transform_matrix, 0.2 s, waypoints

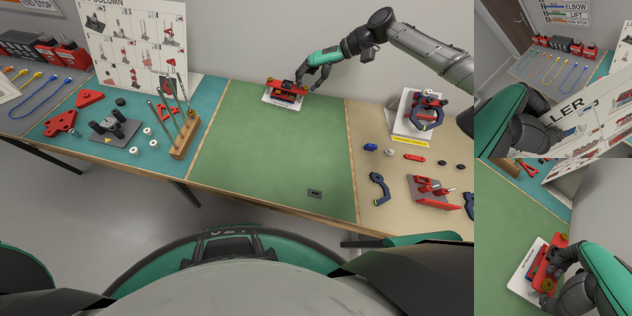R 596 -317 940, 2 5 -100, 44 89 6, 31, tips 15 24 124, 24 70 125, 6 70 125, -10 41 66, -21 39 60. L 344 625 1323, 7 -27 -96, -79 -60 11, 0, tips 15 -35 125, 21 -48 125, 4 -47 124, -12 -46 121, -27 -48 109. Base. Head -6 56. Camera 108 -7 1314, 48 -6 -87, -10 -99 1
right matrix: -0.896 0.443 0.023 0.596 0.444 0.895 0.053 -0.317 0.003 0.058 -0.998 0.940; gripper: 0.031; thumb: 0.015 0.024 0.124; index: 0.024 0.070 0.125; middle: 0.006 0.070 0.125; ring: -0.010 0.041 0.066; little: -0.021 0.039 0.060
left matrix: 0.604 -0.794 0.073 0.344 -0.754 -0.598 -0.270 0.625 0.258 0.108 -0.960 1.323; gripper: 0.000; thumb: 0.015 -0.035 0.125; index: 0.021 -0.048 0.125; middle: 0.004 -0.047 0.124; ring: -0.012 -0.046 0.121; little: -0.027 -0.048 0.109
base: 0.000 0.000 0.000
head: -0.101 0.971

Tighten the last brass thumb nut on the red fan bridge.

right matrix: -0.937 0.348 0.017 0.595 0.349 0.936 0.053 -0.318 0.003 0.055 -0.998 0.938
left matrix: 0.604 -0.794 0.070 0.343 -0.755 -0.598 -0.270 0.626 0.256 0.111 -0.960 1.324; thumb: 0.015 -0.059 0.115; index: 0.019 -0.029 0.115; middle: 0.005 -0.042 0.121; ring: -0.011 -0.043 0.119
head: -0.101 0.958
